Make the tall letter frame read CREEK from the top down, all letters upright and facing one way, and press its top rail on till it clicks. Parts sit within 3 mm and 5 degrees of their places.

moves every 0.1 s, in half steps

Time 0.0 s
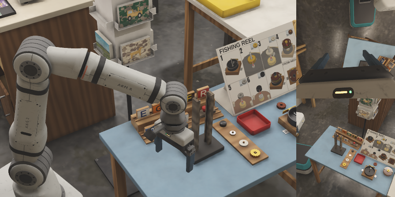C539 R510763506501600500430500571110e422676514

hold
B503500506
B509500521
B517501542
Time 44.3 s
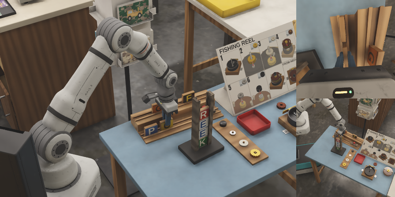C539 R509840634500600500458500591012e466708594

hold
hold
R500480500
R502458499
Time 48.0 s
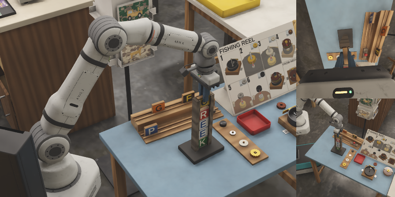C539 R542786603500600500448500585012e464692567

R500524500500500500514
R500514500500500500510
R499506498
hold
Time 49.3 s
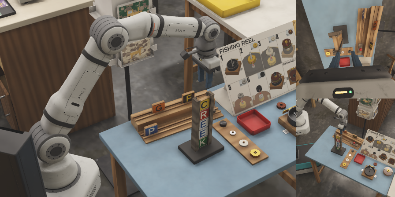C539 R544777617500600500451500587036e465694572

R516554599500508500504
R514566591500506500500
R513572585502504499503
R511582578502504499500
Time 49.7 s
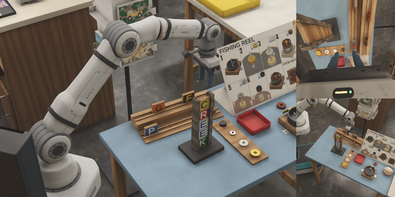C539 R547790636500600499455500589043e472706584

R511586569502504499500
R509592561
R508596555500502500500
R507596546
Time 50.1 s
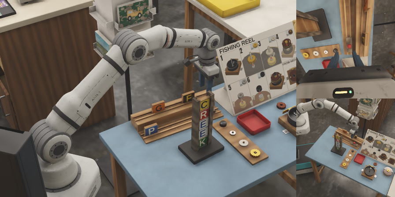C539 R549809648499600499457501590043e478720594

R506588536502502499500
R504568523
R502544515
R500520509
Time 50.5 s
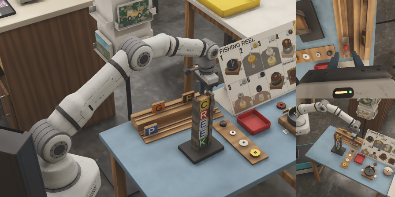C539 R549822653500600500458500591043e482730598

hold
hold
hold
hold
R502520499
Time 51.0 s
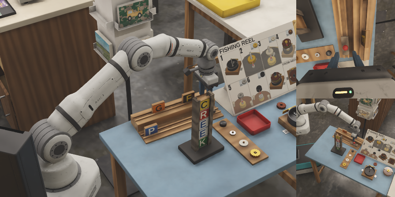C539 R549822653500600500457500591043e482730599

R502542499
R503568501
R502576503
R500568500
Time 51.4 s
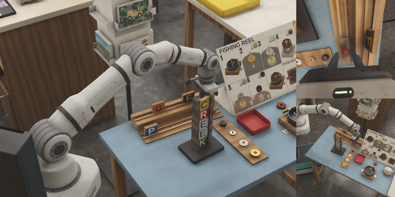C539 R550836653500600500457500591043e484737601

R500548500
R499522498
hold
R500498500
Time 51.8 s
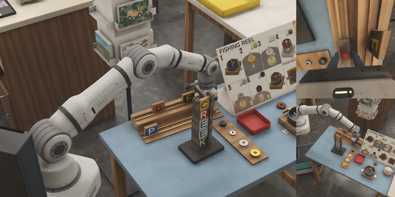C539 R550840653500600500457500591043e485740601

R500498500500500500460
R500500500500500500460
R500500500500500500460
R500500500500500500466
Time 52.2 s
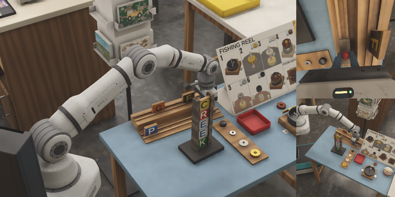C539 R550840653500600500457500591023e485740601

hold
hold
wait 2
R499480498
R500456496
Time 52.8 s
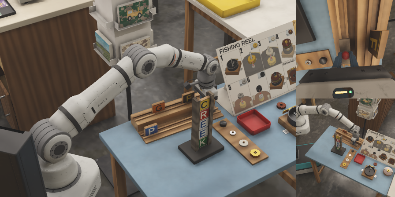C539 R550839653500600500457500591022e485739601

R499428487500498500500
R496412472
R493402458500496500500
R491400448500496500500
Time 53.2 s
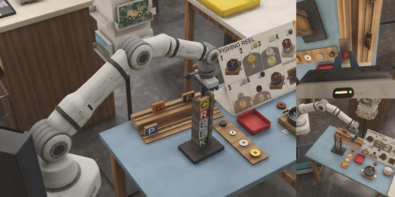C539 R549820647500600500455500590022e482727596

R491400443498494501500
R491402443498496501500
R491402443498496501500
R490402441500496500500
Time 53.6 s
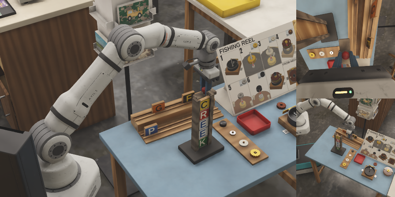C539 R547800635500600500453500588022e476712587

R492402440500494500500
R490402441
R490402441498496501500
R489406440498496501500
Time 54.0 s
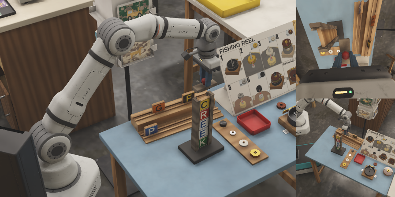C539 R545781623500600500450500586022e469700578

R490422428498494501500
R488442417
R489472422
R488494438
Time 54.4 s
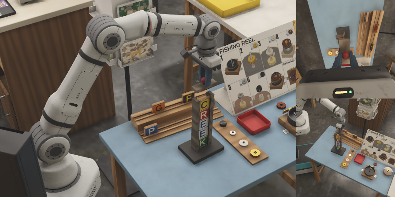C539 R542771608500600500448500585022e462692569

R493506463
R497504479500498500500
R499502489
R499502494
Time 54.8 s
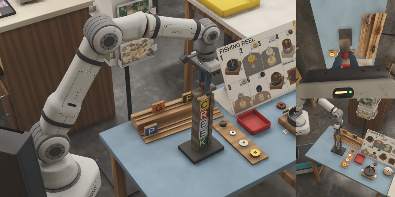C539 R542772604500600500447500585022e461690566

hold
hold
hold
R500508500
R500518500
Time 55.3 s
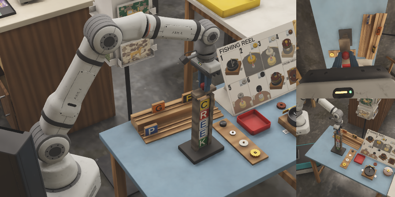C539 R542773603500600500447500585022e461690566

R500522500
R500520500
R499516498
R501516497
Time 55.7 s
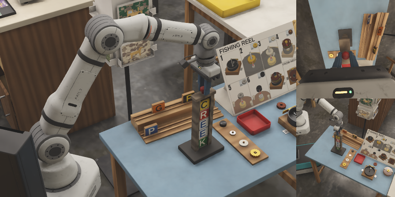C539 R542777604500600500447500585022e461690566

hold
hold
hold
R499502498
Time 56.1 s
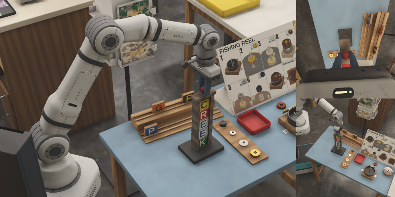C539 R542777604500600500447500585022e462690566

R500498500
R498496501
hold
R500494500
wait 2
R500496500500500500524
R500496500500500500528
